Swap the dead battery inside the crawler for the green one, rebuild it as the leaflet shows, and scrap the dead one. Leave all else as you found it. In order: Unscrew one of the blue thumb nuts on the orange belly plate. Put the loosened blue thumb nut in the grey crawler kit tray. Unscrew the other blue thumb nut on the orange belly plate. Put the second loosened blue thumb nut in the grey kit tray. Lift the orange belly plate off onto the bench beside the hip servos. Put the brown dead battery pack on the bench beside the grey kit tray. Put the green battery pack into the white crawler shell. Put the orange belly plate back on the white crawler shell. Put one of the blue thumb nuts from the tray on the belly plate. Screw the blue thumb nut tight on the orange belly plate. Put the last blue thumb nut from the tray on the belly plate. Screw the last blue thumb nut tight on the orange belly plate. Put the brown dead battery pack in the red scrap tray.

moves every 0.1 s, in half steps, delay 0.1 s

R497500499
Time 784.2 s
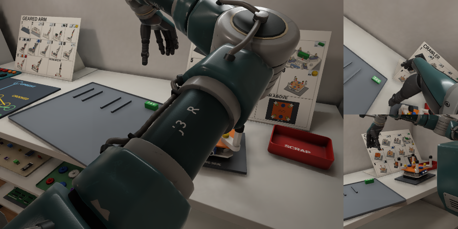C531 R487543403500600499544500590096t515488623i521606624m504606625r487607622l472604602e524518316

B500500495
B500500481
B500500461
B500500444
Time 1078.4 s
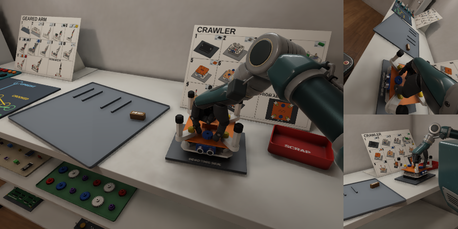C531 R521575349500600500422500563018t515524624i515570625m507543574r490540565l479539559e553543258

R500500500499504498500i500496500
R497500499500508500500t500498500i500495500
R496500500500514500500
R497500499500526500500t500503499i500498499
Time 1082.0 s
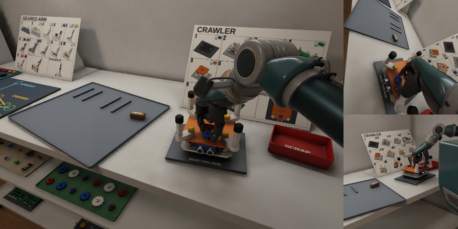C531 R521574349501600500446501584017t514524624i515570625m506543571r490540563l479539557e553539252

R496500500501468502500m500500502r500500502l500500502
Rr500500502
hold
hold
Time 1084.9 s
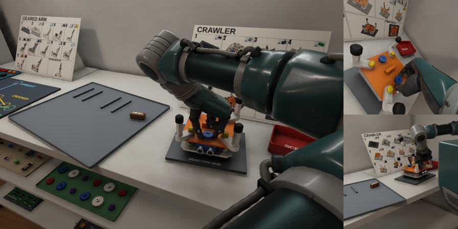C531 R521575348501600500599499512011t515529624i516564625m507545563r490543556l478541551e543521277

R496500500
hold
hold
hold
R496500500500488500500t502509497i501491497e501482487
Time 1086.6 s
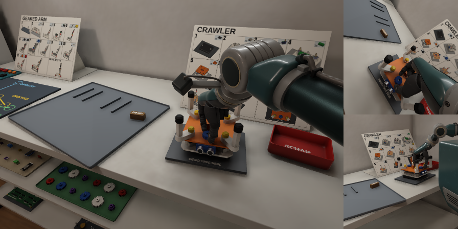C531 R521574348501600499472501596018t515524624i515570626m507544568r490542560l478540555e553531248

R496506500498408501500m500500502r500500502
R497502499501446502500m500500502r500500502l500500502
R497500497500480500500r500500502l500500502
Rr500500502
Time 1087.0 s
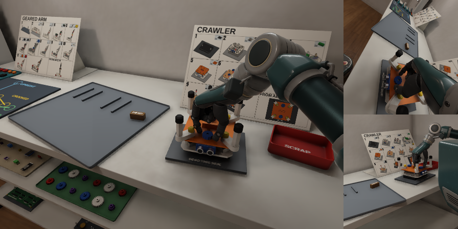C531 R521575349500600500422500563018t515524624i515570626m507544572r490541564l478540557e553544258

Rm500500501
Rr500499501l501500501
hold
R498500501l500499501
Ri499500499
hold
R498500501
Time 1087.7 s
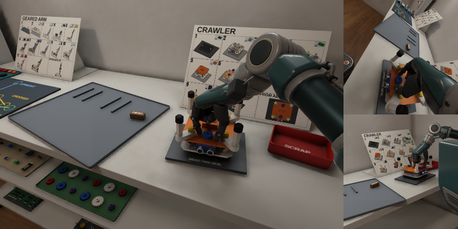C531 R521575349500600500422500563018t515524624i515570625m507544574r490540566l478539560e553544258

hold
Rt500501500
R497498499t500504500i500497500
R497498499500502500500
R497498499500504500500t500504500
R497498499500508500500t500499500i500497500
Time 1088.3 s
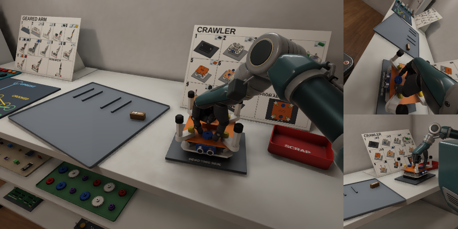C531 R521575349500600500423500563014t515527624i515567625m507544574r490540566l478539560e553544258

R496500500500514500500
R496500501500522500500i500497501
R498500501499546498500i500497500
R498500501500576500500t500503500i500499500
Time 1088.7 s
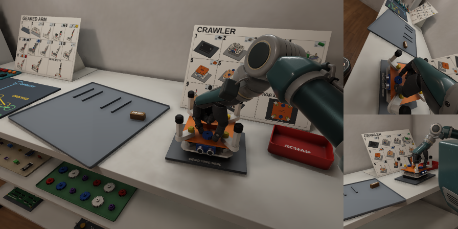C531 R521575349500600500431500573014t515525624i515565625m507544574r490540566l478539560e553543256

R497500499502594499500t501510498i501493498m500500499r500501499l501501498
R497500499502598499500t501515496i502488496m500500497r500500497
R497500499500598500500t502516496i502485495l501501497
R497500499500600500500t503515496m500500497r500500497
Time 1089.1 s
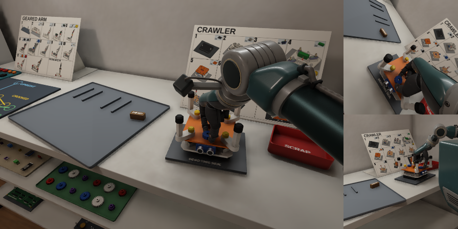C531 R521575349500600500489501599011t513528624i515563625m507544572r490540564l479540558e554539249

R496500500500606500500m500500497r500500497l500500498
R495500498500612500500m500500497r500500497l500500498
R495500498500620500500m500500497r500500497l500500498
R495500498499624498500e466470604
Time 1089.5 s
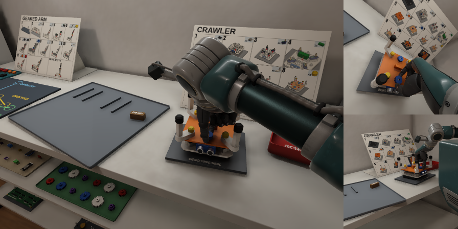C531 R521575348499600500560500580010t513529624i515563625m507544568r490540561l479540555e552534256

R494500496497626499500t504515496m500500497r500501497l500501498e451430604
R494500496497604499500e449414578
R497498497499558496500m500500497l500501498
R497498497497520499500
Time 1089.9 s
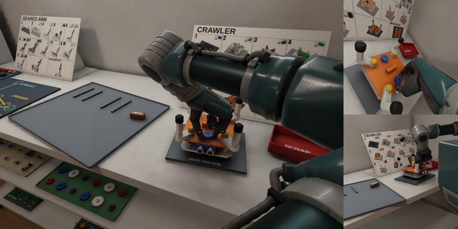C531 R521575348500600501599500516010t514529624i515564625m507544565r490541558l479541553e545522275

Rm500501498r499501499l500501498
Rt503509498i501490498
R496498500499494498500t501505499i501495499e499488496
R496498501499482498500t500501500i500499500m500499501r501499501l500499501e500476485
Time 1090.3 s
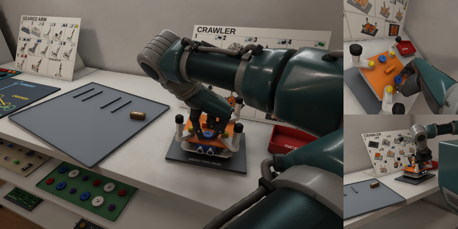C531 R521575348500600500599500512011t515528624i515564625m507545563r490542557l478542551e543520277

R498498501500456500500t499499500i500501500e510476461
R499496503498418501500t499499500
R499496503498390501500t499498500i500501500
R496496501500378500500t499498500i500502500
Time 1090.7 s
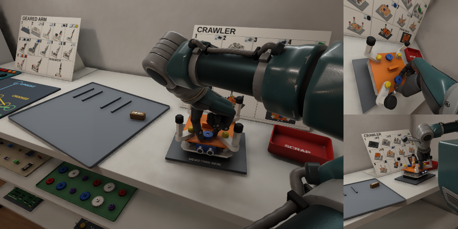C531 R521574348500600499586500551014t515527624i515566625m507544564r491540558l478541552e545517269

R496496501501382502500i500502499
R497496503503390501500t500499500
R497498503503398501500m500500502r500500501l501500502
R499500503500404500500t500499500i500501501m500499506r500499503l501499504
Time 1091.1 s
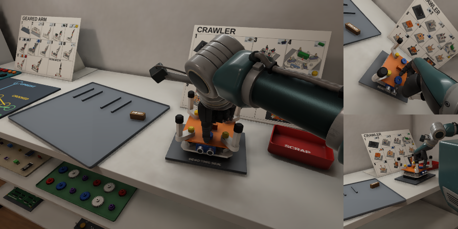C531 R521574348501600499523501597016t514525624i515568625m507544564r491540558l478541552e552525252

R498500501500406500500i500501501m499499507r499501505l500499503
R498498501501406502500t501499500m499500506r499500504
R498502501501400502500i500501500m499500505l500500502e503578533
R496504501500394500500m500500502r500500502e498584559
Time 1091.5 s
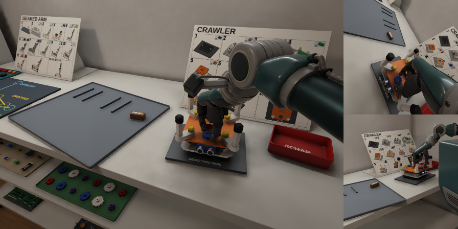C531 R521574349501600499458501591017t515524624i515569626m506543571r490541562l478540556e553532249

R496506500501420502500m500500502r500500502
R496500500501462502500r500500502l500500502
R497500497500490500500r500500502
hold
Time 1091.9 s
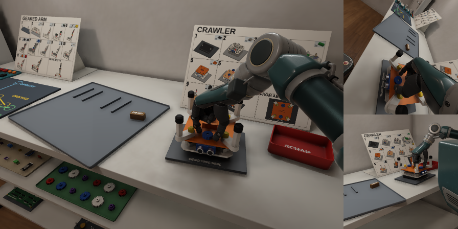C531 R521575349500600500422500563018t515524624i515570626m506543574r490540565l478540558e553543257

hold
R498500501499502498500i500498500l501499501
R498500501499504498500t500504500i500494500
hold
R497500499500508500500t500504500i500494500
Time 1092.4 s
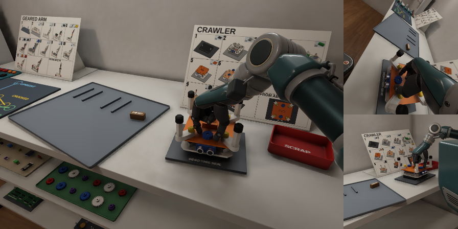C531 R521575349500600500423500564016t515525624i515569626m506543574r490540566l479539559e553543257

R497500499500514500500t500501500i500498499
R496500500500526500500t500506499i501493498m500501499r500500499l500500499
R496500501500554500500t501511497i502488496m500500497r500500497l500500497
R498500501500582500500t502515496i502486496l501500497
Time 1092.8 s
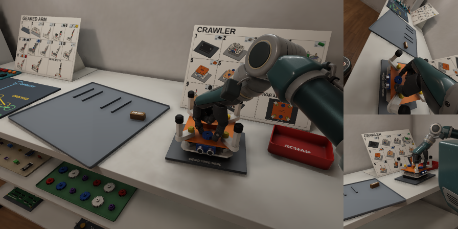C531 R521575349500600500430500571012t515527624i515565625m506543574r490540566l479539559e553543255

R497500499500596500500m500500497r500500497
R497500499500598500500t503515496i502486496m500500497r500500497l501501497
R497500499502598499500m500500497
R497500499502602499500m500500497r500500497
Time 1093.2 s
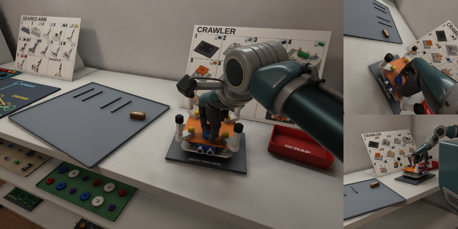C531 R521575349500600499493501600010t514528624i516563625m506543569r490540562l479539555e554537249

R495500498500606500500t504515496m500500497r500500497l500500498
R495502498500612500500
R495502498499620498500m500500497r500501497l500500498
R495502498497626499500e465472607
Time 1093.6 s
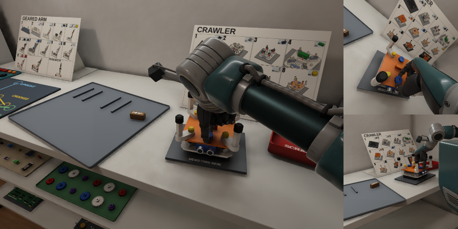C531 R521575348500600501563500578010t514528624i516563625m506543566r490540559l479540553e551532262

R494502496498626501500e449436604
R496500495497596499500t505515496m500501498r499501499l500501499e453426572
R496500495497550497500
R497500497
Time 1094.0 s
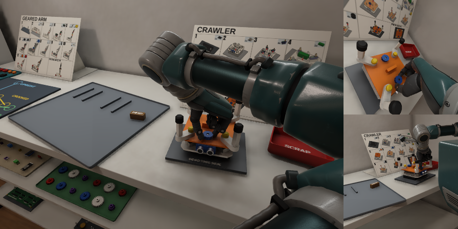C531 R521575348500600501598500518010t514528624i516563625m506544564r490541557l479540552e544523275

R497500499498502501500m500501500r500502499l500501500
hold
Rt503514496i501487496
R496500500500492500500t501507498i500494498r500499500e500490494
